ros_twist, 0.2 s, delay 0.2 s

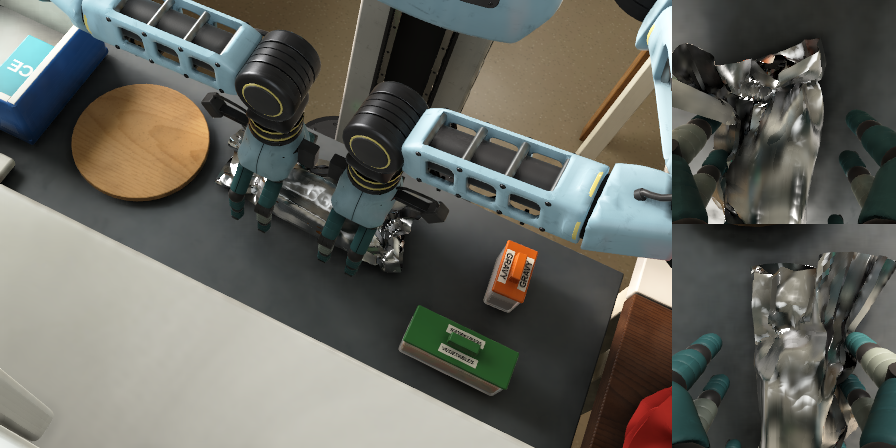R 319 -65 31, 0 0 -100, -100 3 0, 92, tips 19 -54 131, 19 54 131, -19 54 131, -19 -54 131. L 321 55 31, 0 0 -100, 100 -3 0, 92, tips 18 54 131, 19 -54 131, -19 -54 131, -19 54 131. Base. Camera 721 120 834, -43 -10 -90, -42 90 11

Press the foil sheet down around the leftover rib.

right_twist: {linear: {x: 0.000, y: 0.000, z: -0.003}, angular: {x: 0.00, y: 0.00, z: 0.00}}
right_gripper: {position: 0.092}
right_thumb: {thumb_x: 0.000, thumb_y: 0.000, thumb_z: 0.000}
right_index: {index_x: 0.000, index_y: 0.000, index_z: 0.000}
right_middle: {middle_x: 0.000, middle_y: 0.000, middle_z: 0.000}
right_ring: {ring_x: 0.000, ring_y: 0.000, ring_z: 0.000}
left_twist: {linear: {x: 0.002, y: -0.003, z: -0.003}, angular: {x: 0.00, y: 0.00, z: 0.00}}
left_gripper: {position: 0.092}
left_thumb: {thumb_x: 0.000, thumb_y: 0.000, thumb_z: 0.000}
left_index: {index_x: 0.000, index_y: 0.000, index_z: 0.000}
left_middle: {middle_x: 0.000, middle_y: 0.000, middle_z: 0.000}
left_ring: {ring_x: 0.000, ring_y: 0.000, ring_z: 0.000}
cmd_vel: {linear: {x: 0.000, y: 0.000}, angular: {z: 0.00}}
